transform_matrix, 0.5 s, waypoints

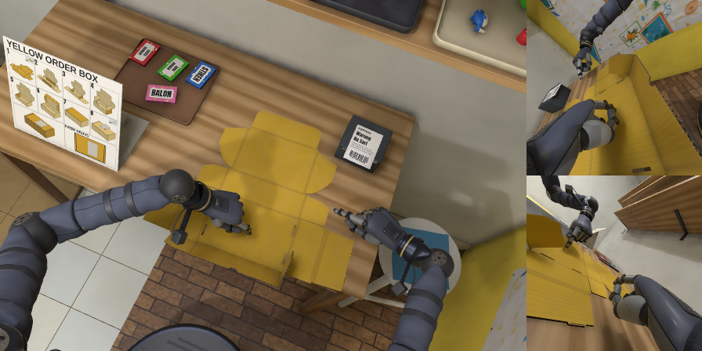R 618 -254 824, 19 52 -83, 28 78 56, 0, tips 32 78 94, 29 110 121, 6 40 64, -10 38 58, -22 38 55. L 487 44 829, 1 0 -100, -29 96 0, 0, tips 32 -78 95, 28 -103 124, 5 -41 64, -10 -37 58, -22 -37 55. Base. Camera 223 -83 1812, 40 9 -91, 38 -92 8
right matrix: -0.940 0.285 0.190 0.618 0.343 0.779 0.525 -0.254 0.001 0.558 -0.830 0.824; gripper: 0.000; thumb: 0.032 0.078 0.094; index: 0.029 0.110 0.121; middle: 0.006 0.040 0.064; ring: -0.010 0.038 0.058; little: -0.022 0.038 0.055
left matrix: -0.957 -0.291 0.008 0.487 -0.291 0.957 -0.003 0.044 -0.006 -0.005 -1.000 0.829; gripper: 0.000; thumb: 0.032 -0.078 0.095; index: 0.028 -0.103 0.124; middle: 0.005 -0.041 0.064; ring: -0.010 -0.037 0.058; little: -0.022 -0.037 0.055
base: 0.000 0.000 0.000

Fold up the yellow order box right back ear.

right matrix: -0.877 0.350 0.329 0.684 0.480 0.636 0.604 -0.239 0.002 0.688 -0.726 0.814; middle: 0.006 0.041 0.064; little: -0.021 0.038 0.055
left matrix: -0.974 -0.228 0.005 0.451 -0.228 0.974 -0.004 0.041 -0.004 -0.005 -1.000 0.816; thumb: 0.033 -0.078 0.095; index: 0.029 -0.110 0.122; ring: -0.010 -0.038 0.058; little: -0.022 -0.037 0.054
